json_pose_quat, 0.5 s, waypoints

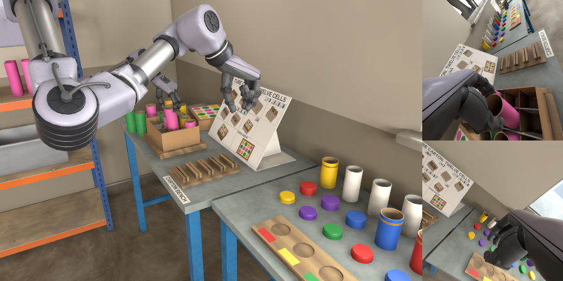R 438 -381 1133, 1 1 -100, 100 -1 1, 21, tips 15 29 124, 22 65 125, 5 65 125, -11 40 66, -27 37 60. L 456 210 967, 12 12 -99, -58 81 2, 44, tips 15 -16 125, 23 -75 126, 5 -75 126, -12 -43 55, -28 -40 51. Base. Camera 36 -1027 1374, 41 82 -40, 89 -46 -4
{"right": {"position": [0.438, -0.381, 1.133], "rotation": [0.000, -0.709, -0.705, -0.004], "gripper": 0.021, "thumb": [0.015, 0.029, 0.124], "index": [0.022, 0.065, 0.125], "middle": [0.005, 0.065, 0.125], "ring": [-0.011, 0.040, 0.066], "little": [-0.027, 0.037, 0.060]}, "left": {"position": [0.456, 0.210, 0.967], "rotation": [0.077, -0.305, 0.949, 0.037], "gripper": 0.044, "thumb": [0.015, -0.016, 0.125], "index": [0.023, -0.075, 0.126], "middle": [0.005, -0.075, 0.126], "ring": [-0.012, -0.043, 0.055], "little": [-0.028, -0.040, 0.051]}, "base": [0.000, 0.000, 0.000]}

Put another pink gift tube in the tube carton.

{"right": {"little": [-0.027, 0.038, 0.059]}, "left": {"position": [0.473, 0.228, 0.907], "rotation": [0.003, -0.309, 0.951, 0.000], "gripper": 0.029, "thumb": [0.016, -0.027, 0.123], "index": [0.023, -0.070, 0.125], "middle": [0.005, -0.069, 0.124], "ring": [-0.012, -0.042, 0.056], "little": [-0.027, -0.040, 0.051]}}
